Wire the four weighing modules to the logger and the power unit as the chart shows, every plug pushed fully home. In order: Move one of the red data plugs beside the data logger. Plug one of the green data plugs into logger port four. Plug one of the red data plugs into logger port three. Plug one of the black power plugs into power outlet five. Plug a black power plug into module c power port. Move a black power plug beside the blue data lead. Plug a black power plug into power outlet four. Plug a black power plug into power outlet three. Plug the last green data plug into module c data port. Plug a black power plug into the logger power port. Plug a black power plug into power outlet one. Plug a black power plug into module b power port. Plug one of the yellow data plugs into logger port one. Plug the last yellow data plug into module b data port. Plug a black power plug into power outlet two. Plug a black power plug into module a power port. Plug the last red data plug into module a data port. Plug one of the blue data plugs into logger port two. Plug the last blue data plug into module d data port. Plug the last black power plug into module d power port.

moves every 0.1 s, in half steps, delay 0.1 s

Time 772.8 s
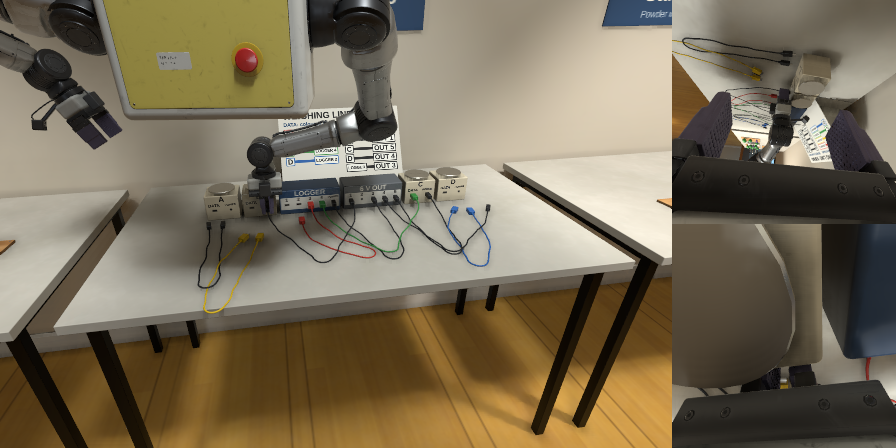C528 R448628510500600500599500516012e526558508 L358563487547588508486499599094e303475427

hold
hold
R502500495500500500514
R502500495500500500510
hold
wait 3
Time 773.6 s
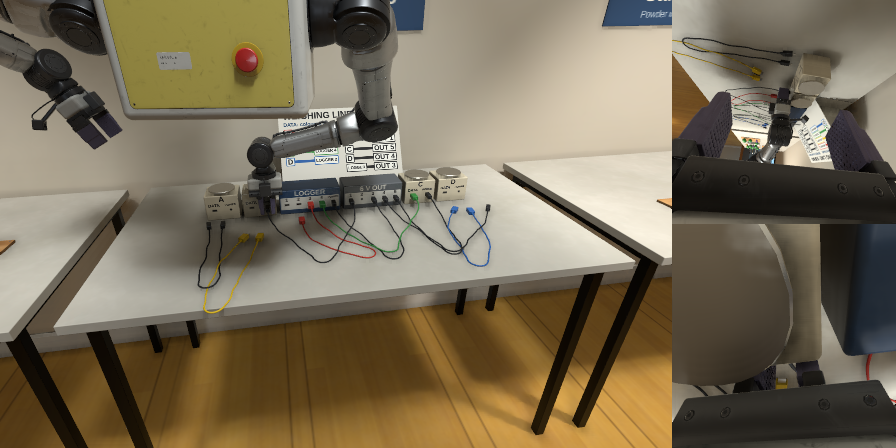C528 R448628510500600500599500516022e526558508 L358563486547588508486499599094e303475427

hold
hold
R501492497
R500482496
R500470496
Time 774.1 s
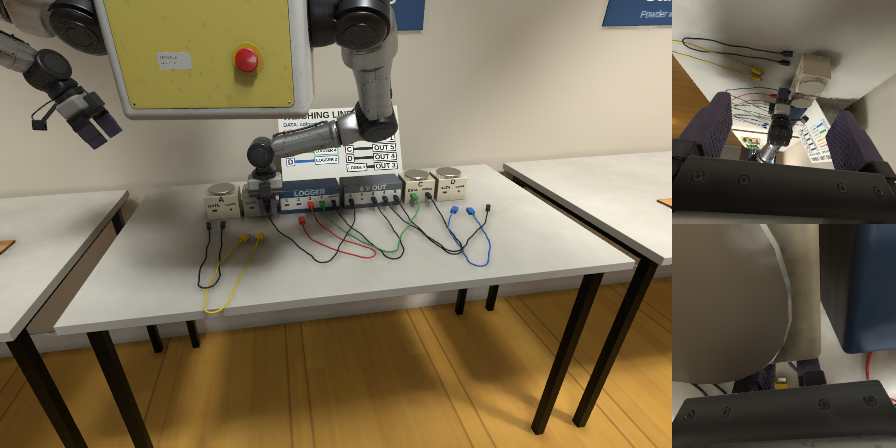C528 R448627509500600500599500516022e526558508 L358563486547588508486499599094e303475427

R501460488499502498500
R499456471499506498500
R497462450500510500506e504500498
R495476433500512500500
R495490424500512500500
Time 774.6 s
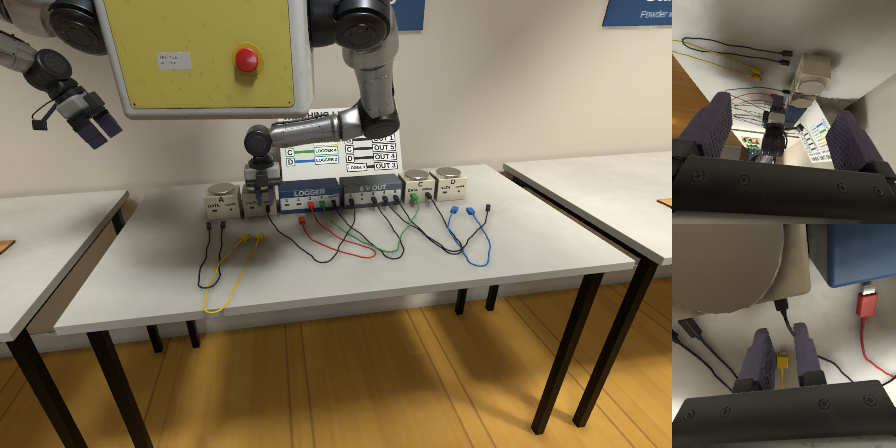C528 R448617503501600500599499512022e528556509 L358563487547588508486499599094e303475427

R492500419498512501500
R494504418500514500500
R494508422500514500500e487532471
R495514428500512500500e486530473
R497526454500510500500
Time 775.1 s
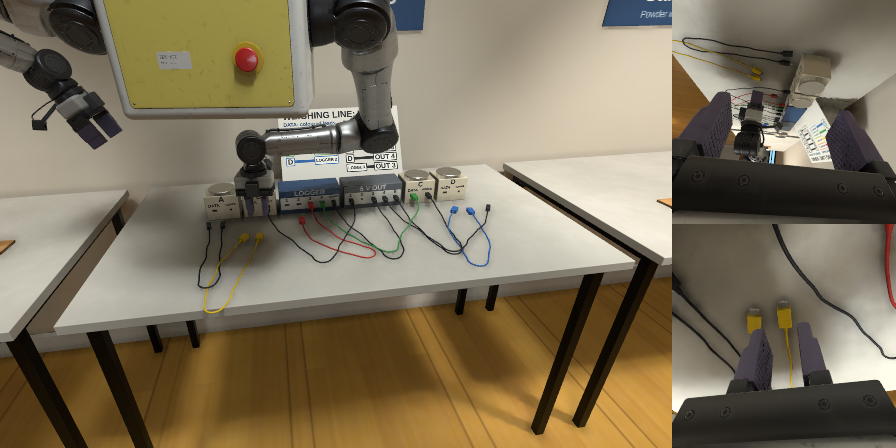C528 R447617483500600500600500500028e526564501 L358563486547588508486499599094e303475427

R497536477500508500500
R499534494
R500524500
R501512502
hold
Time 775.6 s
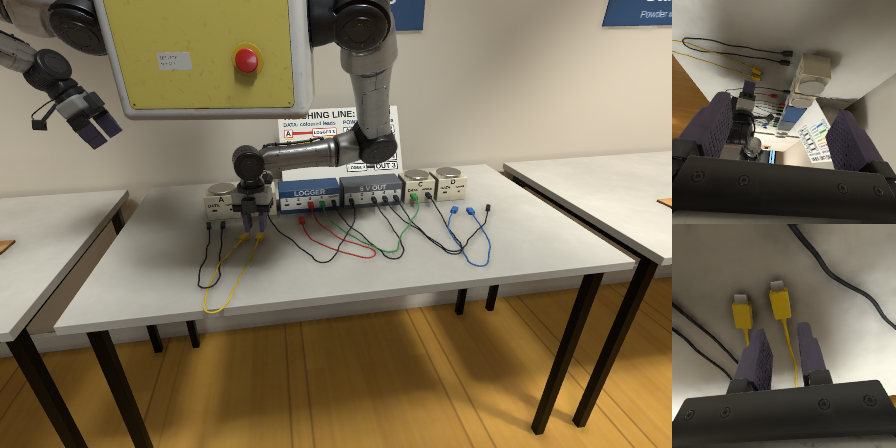C528 R446624476500600500600500494028e524569496 L358563486547588508486499599094e303475427

hold
hold
R501506502
R500512504
R500518509
R500522509500502500500
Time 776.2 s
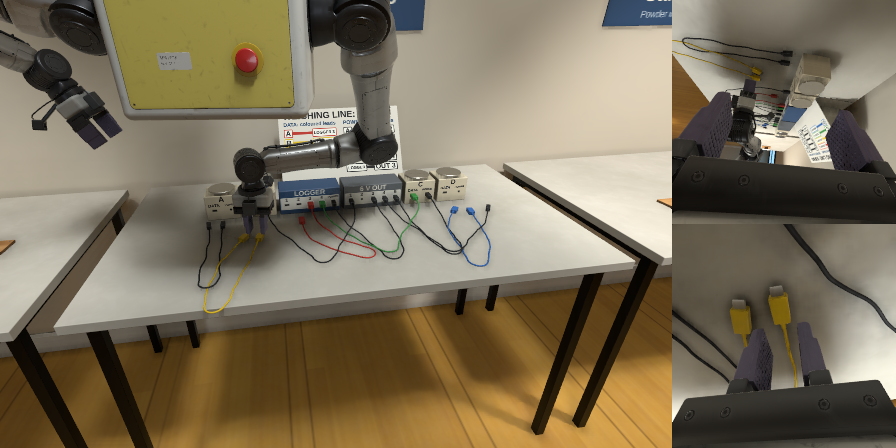C528 R446626477500600500600500494028e525569496 L358563486547588508486499599094e303475427

R500526509
R500526504
R499520503
R497516499
R499512498
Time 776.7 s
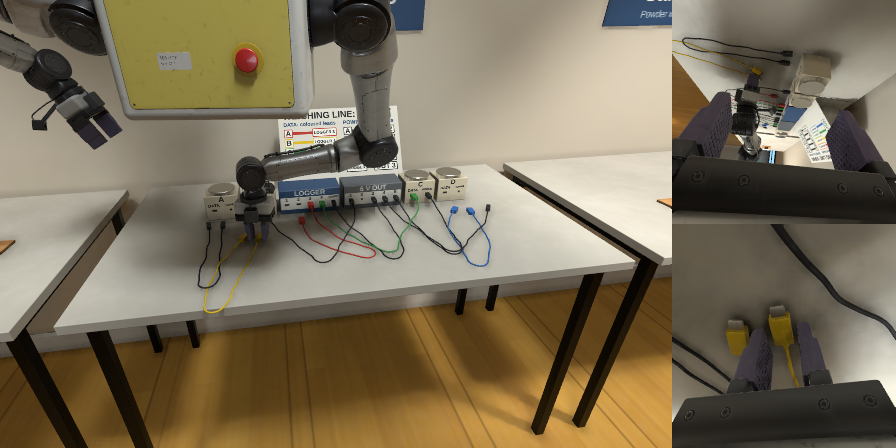C528 R446632478500600500600500493028e524571494 L358563486547588508486499599094e303475427

R500508500
hold
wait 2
R500500500500500500472
hold
R500500500
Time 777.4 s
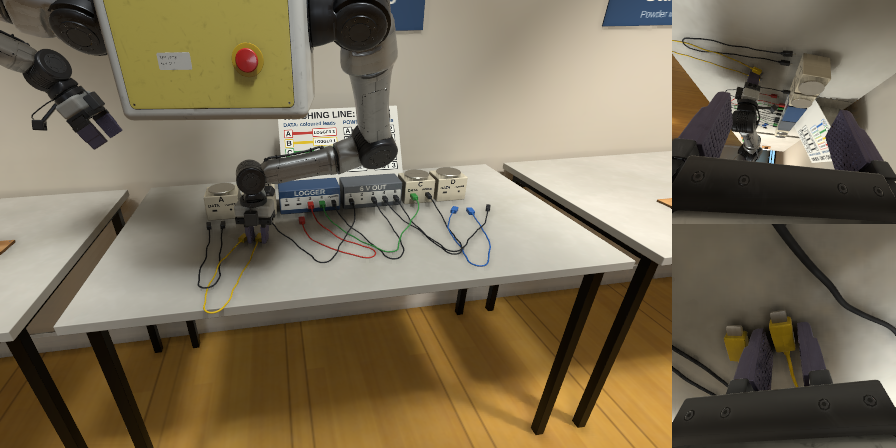C528 R446634478500600500600500493028e524571494 L358563486547588508486499599094e303475427

hold
hold
hold
hold
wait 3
R500492500e500492509
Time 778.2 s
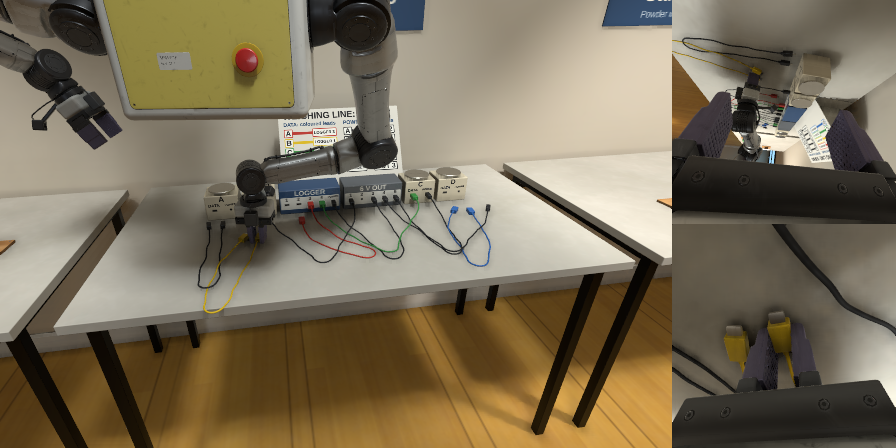C528 R446634478500600500600500493017e524571494 L358563486547588508486499599094e303475427

R503482501
R504468503500498500500
R506458504
R511452512500494500500
R520452521500490500500
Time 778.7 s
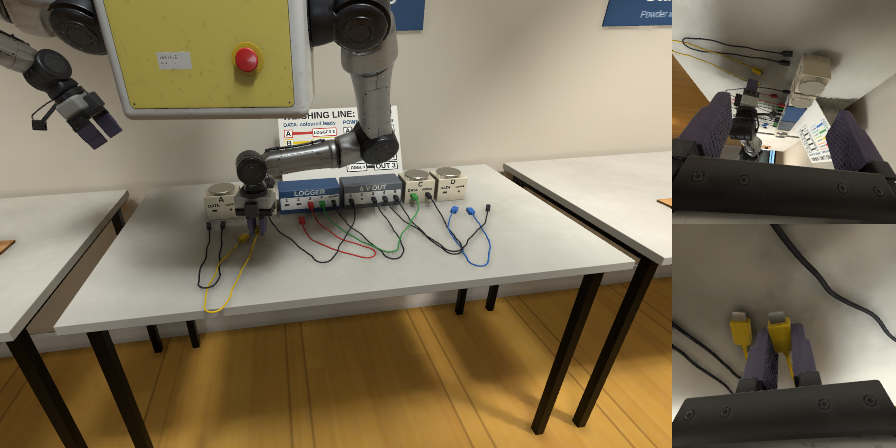C528 R447626479500600500600500495017e525569496 L358563486547588508486499599094e303475427

R536466531500488500500
R548484536499490498500e547466521
R553498538499490498500e552466518
R552504541500490500500e552468514
R547508543500490500500
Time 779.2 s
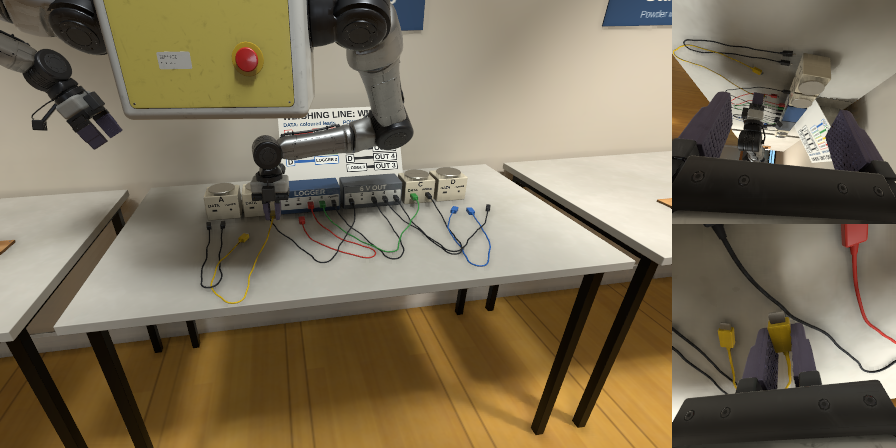C528 R458621488500600500600500505017e535561502 L358563486547588508486499599094e303475427

R540510547500490500500
R523516549500490500500
R508522547500492500500
R499520543500492500500
R497516538500494500500
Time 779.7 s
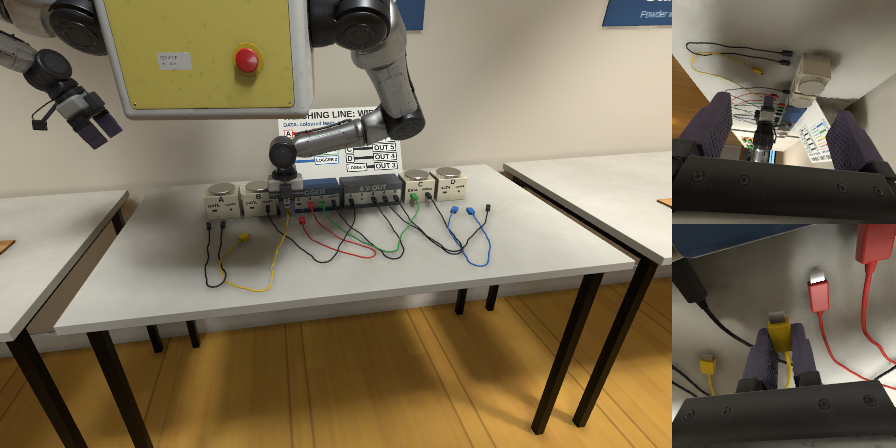C528 R465625500500600500599500513017e543556504 L358563486547588508486499599094e303475427

R495510534500496500500
R493508530
R494504523e492492511
R497502520e494492510
R498500514e498494505
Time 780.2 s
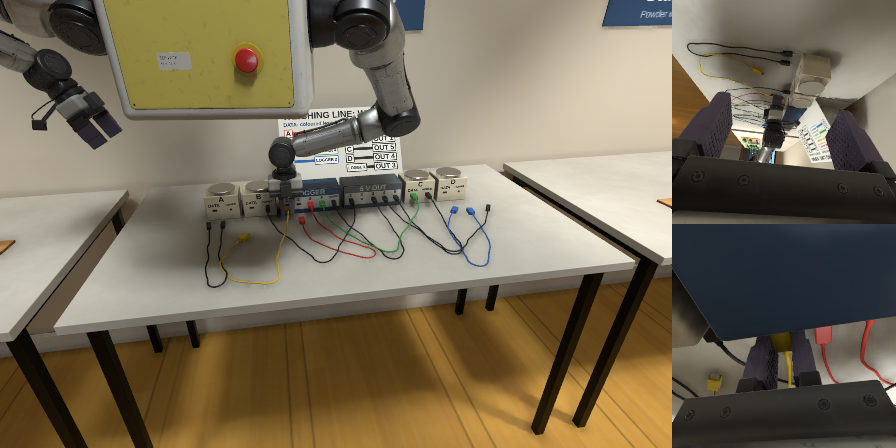C528 R463627508500600500599500516017e540554506 L358563486547588508486499599094e303475427

R500500509
hold
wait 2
R499500503
R498502505
R499500507
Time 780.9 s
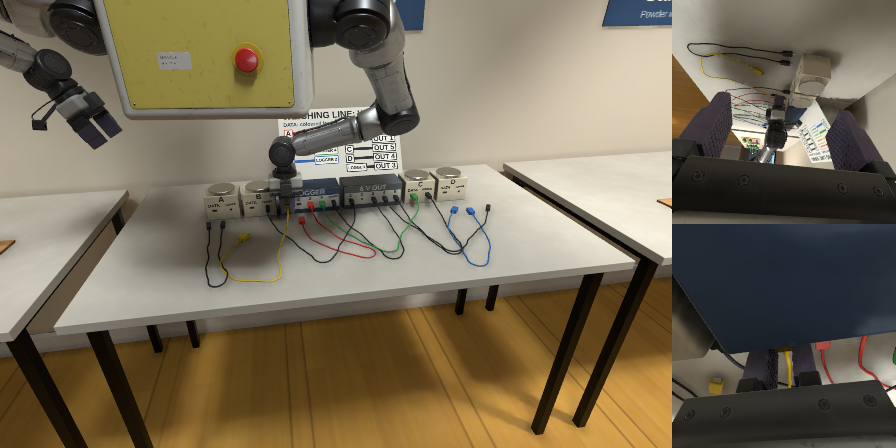C528 R463627510500600500599500516017e540553507 L358563486547588508486499599094e303475427

R498500505
R498500505
R499500507
R500500509
R500500509
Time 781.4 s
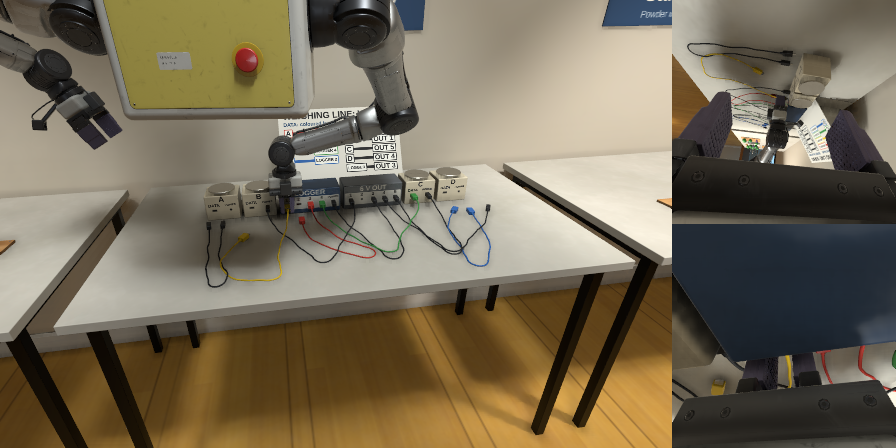C528 R463627511500600500599500516017e539553507 L358563486547588508486499599094e303475427

R500500509
hold
hold
hold
R498502510503500501500
R497502513
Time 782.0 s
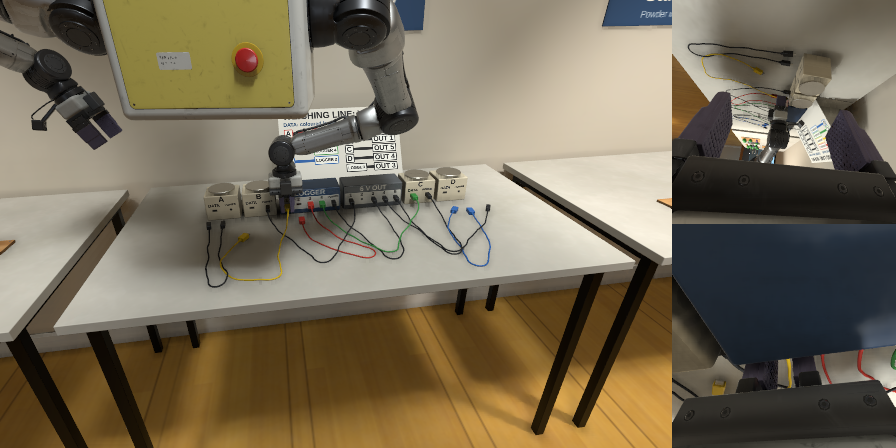C528 R463627512500600499599500516017e539553508 L358563486547588508486499599094e303475427

R498502514
R497502517
R497502520503500501500
R497502521
R497502521
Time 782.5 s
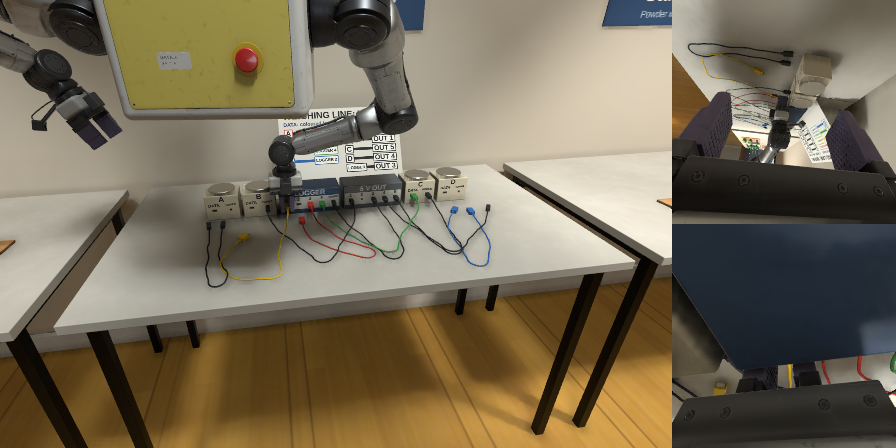C528 R463627513500600500599500516017e539553508 L358563486547588507486499599094e303475427

R497500521
hold
R497500521504500500500
hold
hold
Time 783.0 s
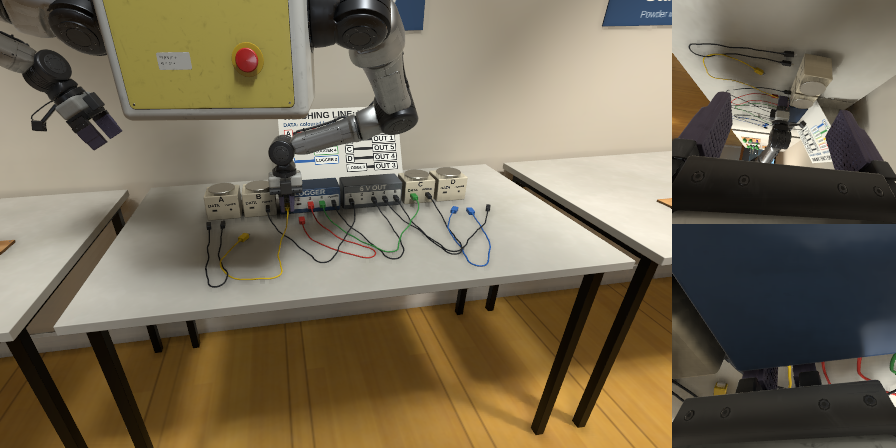C528 R463627513500600500599500516017e539553508 L358563486547588507486499599094e303475427

R500502518
R500502513503500501500
R500500509
R500500504500500500500
R502500499
R503500496
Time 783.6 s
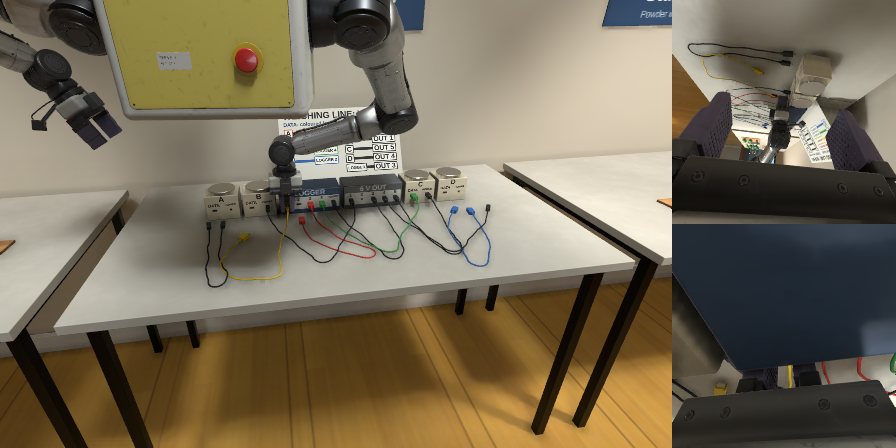C528 R463627513500600500599500516017e539553508 L358563486547588508486499599094e303475427

R502502495
hold
hold
R502500495497500499515
R502500495497500499509
hold
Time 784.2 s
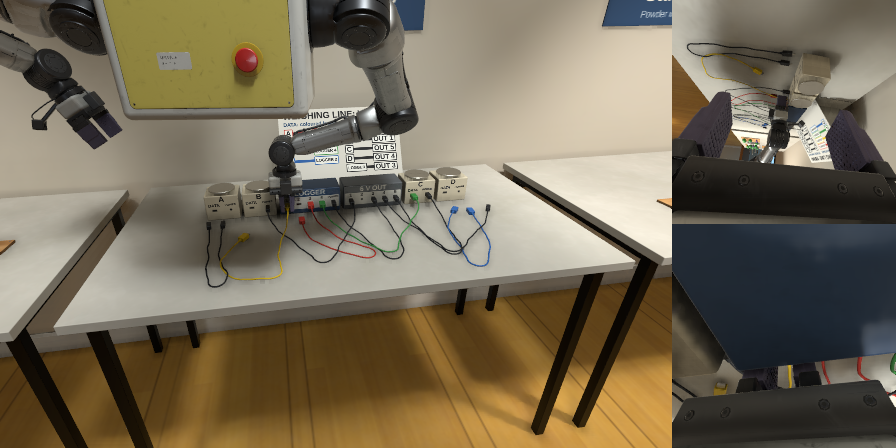C528 R463627513500600500599500516017e539553507 L358563487547588508486499599094e303475427

R502502495500500500500
hold
R500500500
hold
hold
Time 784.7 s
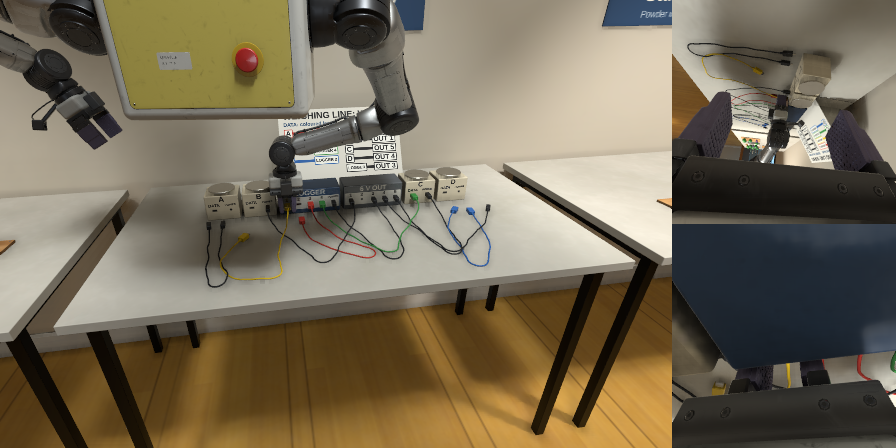C528 R463628512500600500599500516026e539553507 L358563486547588508486499599094e303475427

hold
R501492497
R500482496
R501468493e507484510
R498458487500504500500e505482511
R484456472500512500500
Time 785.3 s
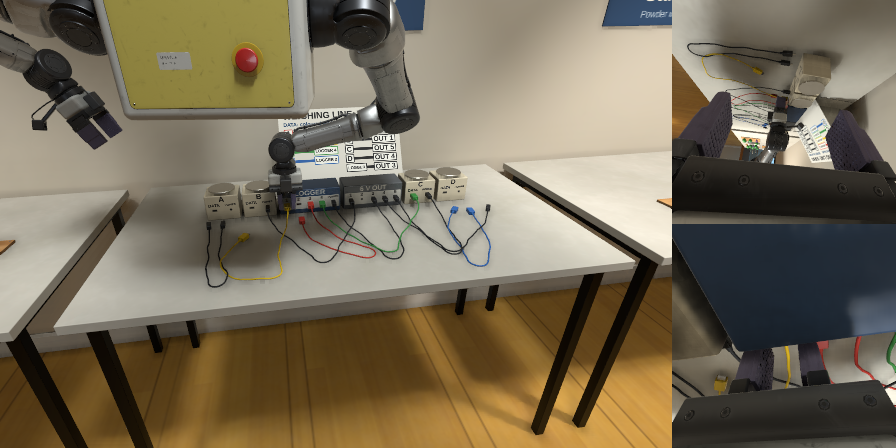C528 R463624511500600500599500516026e540552508 L358563486547588508486499599094e303475427

R466462455500520500505
R451480440500524500500
R443494437500524500500
R443502437499526498500
R443502437500526500497e442540483
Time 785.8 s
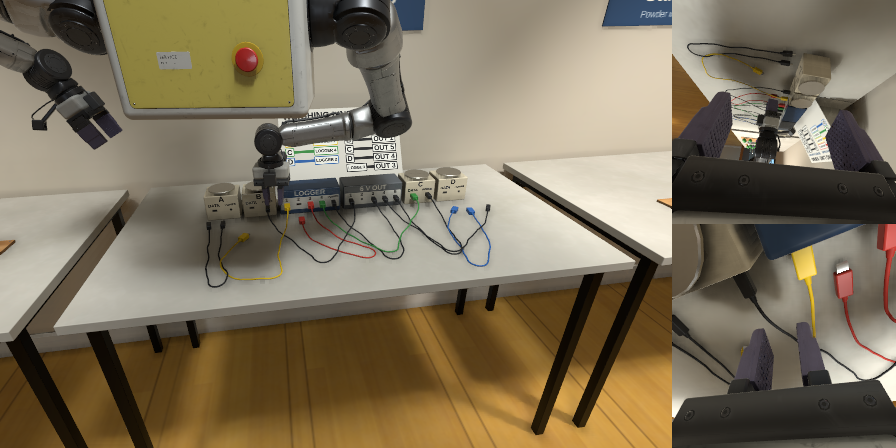C528 R454616499500600500600500499031e534556507 L358563486547588508486499599094e303475427

R444500434500526500500e443538480
R445500436500524500500e442538474
R446506438500524500500e442538466
R449514443500524500500
R464526460500520500500
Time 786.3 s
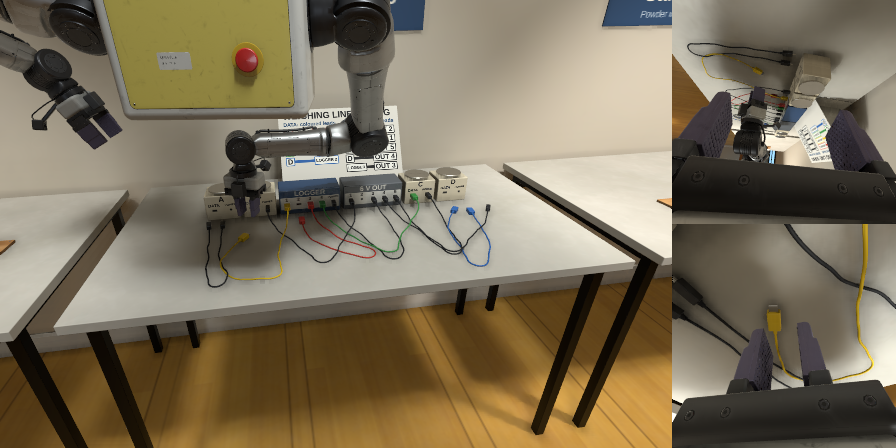C528 R439617482501600500597500476028e518567500 L358563486547588508486499599094e303475427

R482536478500514500500
R496536493
R499526498
R498512501
hold
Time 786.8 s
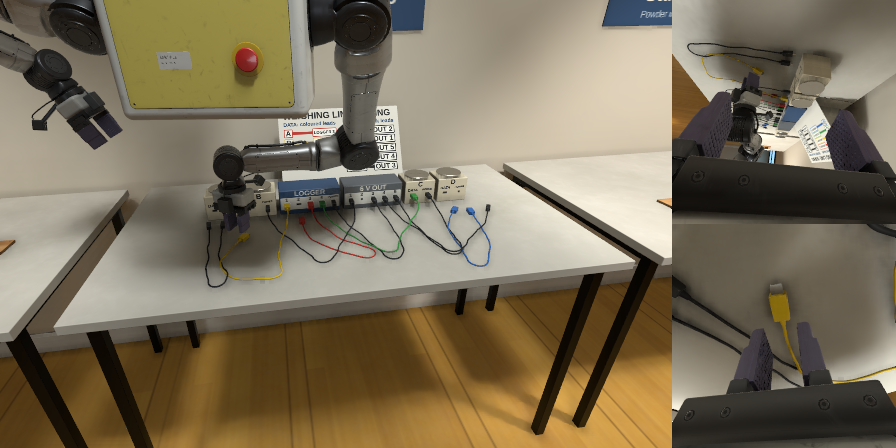C528 R434624476501600500594499465028e513572494 L358563486547588508486499599094e303475427

hold
hold
R501506502500502500500
R502510504
R503518505500502500500
